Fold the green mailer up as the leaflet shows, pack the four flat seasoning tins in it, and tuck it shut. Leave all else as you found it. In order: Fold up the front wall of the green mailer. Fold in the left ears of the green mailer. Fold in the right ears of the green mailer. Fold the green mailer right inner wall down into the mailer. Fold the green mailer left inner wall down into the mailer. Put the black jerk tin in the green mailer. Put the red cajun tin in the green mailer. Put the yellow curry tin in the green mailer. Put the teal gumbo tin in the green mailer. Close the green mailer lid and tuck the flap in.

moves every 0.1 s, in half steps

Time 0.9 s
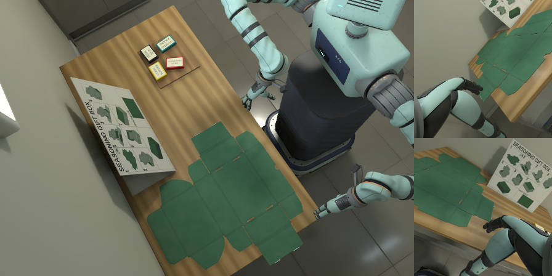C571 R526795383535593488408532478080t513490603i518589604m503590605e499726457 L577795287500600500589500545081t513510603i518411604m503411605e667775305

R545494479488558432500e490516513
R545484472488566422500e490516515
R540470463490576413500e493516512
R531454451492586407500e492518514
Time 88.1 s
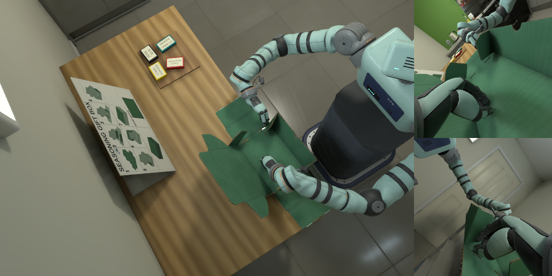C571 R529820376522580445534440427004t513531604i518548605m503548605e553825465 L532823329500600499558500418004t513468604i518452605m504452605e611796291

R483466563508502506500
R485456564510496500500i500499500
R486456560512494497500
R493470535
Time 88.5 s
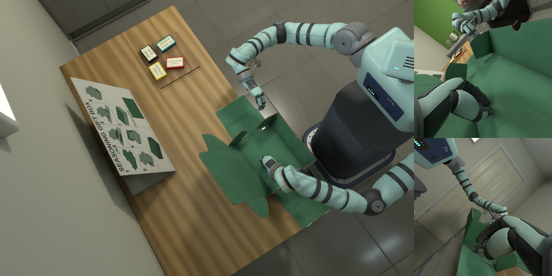C571 R526812388522584450536446424004t513531604i518548605m503548605e552815475 L532823329500600500558500418005t513470604i517453605m504452605e611796291

R499488512504498498500 Li501494501
hold
hold
R462500493504514501500 Li501495502
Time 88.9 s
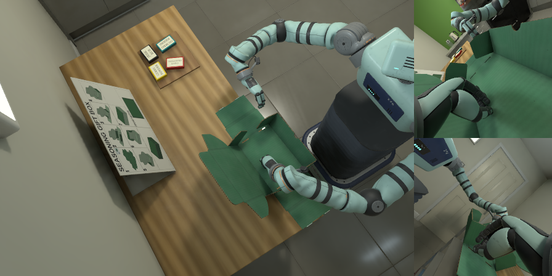C571 R525811390523585452535447423004t513531604i518548605m503548605e551814475 L532823329500600499558500418005t513469604i518452605m504452605e611796291

R423502488508528503500 Lt501503502m499500500
R414502486508534503500
R421502484509536502500
R432504480508536503500 Lt501504501
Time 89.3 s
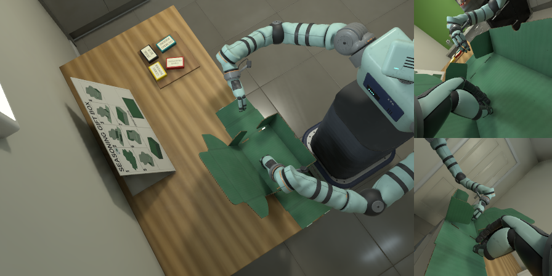C571 R506812387510588453515452413004t513531604i518547605m503548605e548811471 L532823329500600499558499418004t513468605i518452606m503452605e611796291

R443506475506536502500
R450506473504536501500
R454506471504536501500 Lt500505501
R456508468504536501500
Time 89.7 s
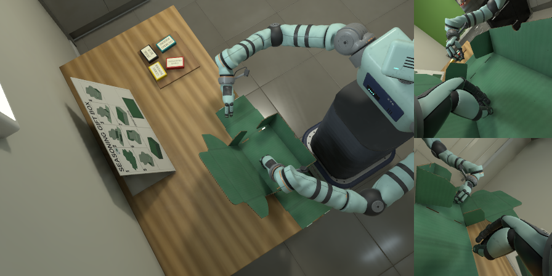C571 R495814382498590456491456411004t513531604i518547605m503548605e546810468 L531823329500600499558499418004t513469605i518452606m503452605e611796291

R456506468504536501500
R456506468503536502500e491504475
R459510471503536502500e493506474
R469520475503530502500 L504516498
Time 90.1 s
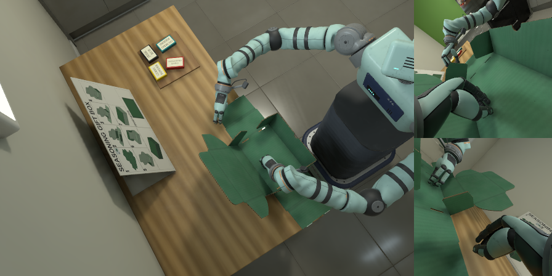C571 R485817376487591460468458415004t513531604i518547605m503548605e544810463 L531823329500600499558499418004t513469605i518452606m503452605e611796291

R478530480502522501500 L504512498
R489534489 L503508500
R500532497 L503504500
R512518507 Lt499505500
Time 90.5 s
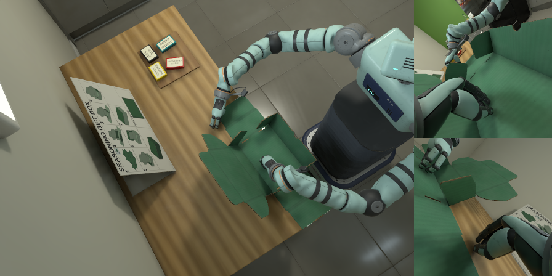C571 R483823374484591462463458417003t513532604i518547605m503548605e545813461 L531823329500600499558499418004t513469605i518452606m503452605e611796291

R524508514 Li500495501
R526504515t500495502
R522504515t500494502
R519504515t500492502 L503502500t500501500
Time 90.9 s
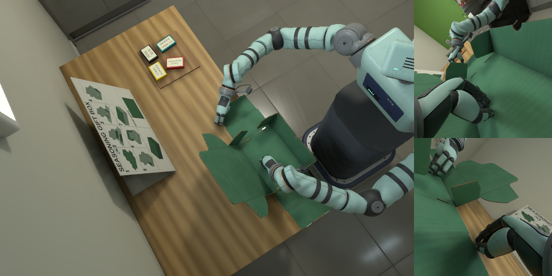C571 R487824378483591462463458417000t512537603i518548605m503548605e547814467 L532823329500600499557499418009t513473605i518451606m503452605e611796291

R517498514t500490503 L503504500t500499500
R507476508t500489503 L503508500t500497500
R503458505499498502500t501489503 L503512500t500496500
R523468529492494504500t501496501 L504516498i500497501
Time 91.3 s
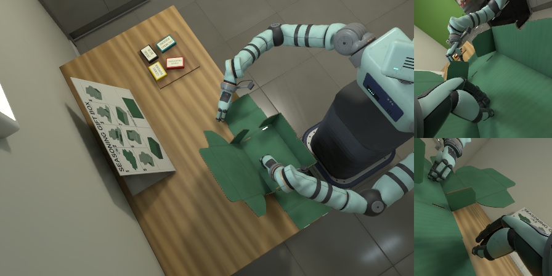C571 R489819379483591461463458417007t512528605i518548605m503548605e547812469 L532823329500600499557499418009t513472605i518451606m503452605e611796291

R547494557485490503500t500502499 L504520498t500496499
R554508571481486505500t500504499 Lt500496499i500499500
R555512572481486505500e568544559 Lt501496499
R557510570481486505500e573548550 Lt501495499
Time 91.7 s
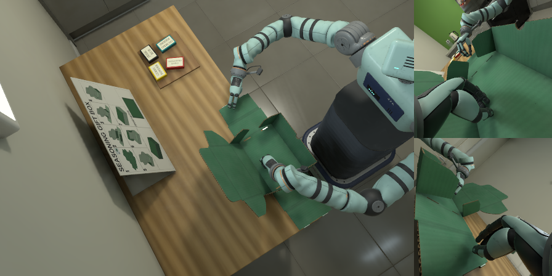C571 R500819393483584448472446421005t513530605i518548605m503548605e560818484 L532823329500600499558500418008t512472605i517450605m503452605e611796291

R560512570481486505500t500501500e577548541 Lt501494499
R561516568481486505500e582550532 Li500500501
R560524565481486505500 Lt501494499i500501500
R560536563482490504500
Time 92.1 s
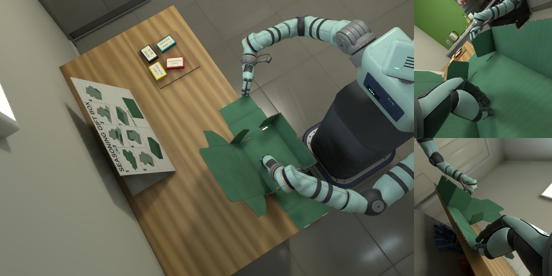C571 R515823410485573433484432429000t513536603i518548605m503548605e579829492 L532823330500600500558500418007t512470605i517451606m503452605e611796291

R561548558483492502500 Lt502494499i500501500
R560554553483492502500
R555552546485494503500 Li501502500
R535532527490496503500 Lt502494498
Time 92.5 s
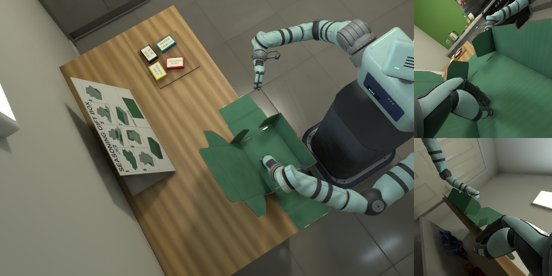C571 R527834421486564425488423437004t513531605i518548605m503548605e599838492 L532823329500600499558499418006t512470605i518451606m503452605e611796291

R512510507 Li501502500
R503500500 Lt502493498i500503500
Lt501498499
Lt499503501m501500500
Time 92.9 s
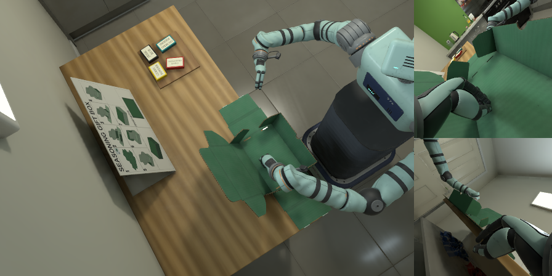C571 R528835421486564424489423437004t513531605i518548605m503548605e601839491 L531823330500600500558500418000t514465603i518454605m503452605e611797291

Lt499504501i500499500
R501498496 L505520494t499504501i501498500
R502496494
hold
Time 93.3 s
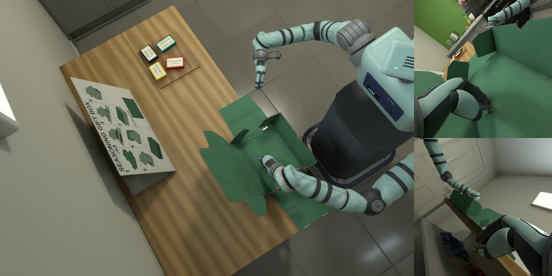C571 R528835421487564424489423437004t513531605i518548605m503548605e601839491 L531823330500600500558500418002t514467604i518453605m504452605e611797291

Lt499503501
R501498498 Lt499504501m499500500
Li500499501m499500501
R493512492t500494500i500506500m500505500 Lt498505502
R478538483500498500500t500489500i500511500m500511500 Li500498501m500499501
R467540474t500484500i500516500m500516500 Lt498505502
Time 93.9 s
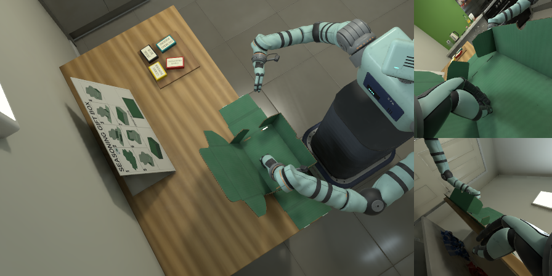C571 R526839419487564424489423437013t513526605i518552605m503552605e599841489 L531823330500600500558500418001t513467604i518453605m503453605e611797291

R465516467t500482500i500518500m500518500 Lt498506501
R466488468t500481500i500518500m500518500 Lt498507501
R474466475503498500500t500481500i500518500m500518500 Lt498508501
R485450483503496500500t500485500i500514500m500515500 Lt498508501
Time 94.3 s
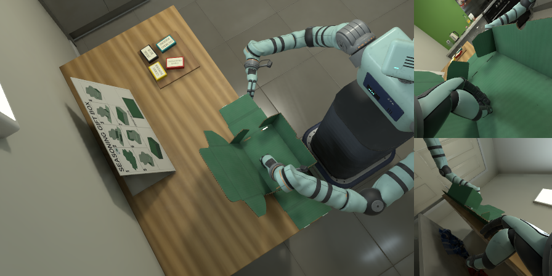C571 R518838413489564424490423437056t513505605i518574606m503574605e590841485 L531823330500600500558500418002t513467604i518453605m503453605e611797291

R496436489503496500500m500511500 Li501497501
R503428490503496500500m501507500 Lt498508502m500498501
R507426485502494501500
R509428476502494501500 Li500496501
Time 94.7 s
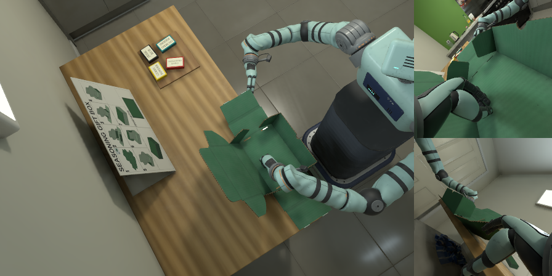C571 R518824411491566425492424435075t513496605i518583606m504584606e583834489 L531823330500600500558500418003t513468604i518453605m503453605e611797291

R510430467503494500500m500502499 Lt498508502m500498501
R510434462503492500500m500501499 Lm500498501
R509440456504488501500 Lt498509502m500498501
R508444451507484501500
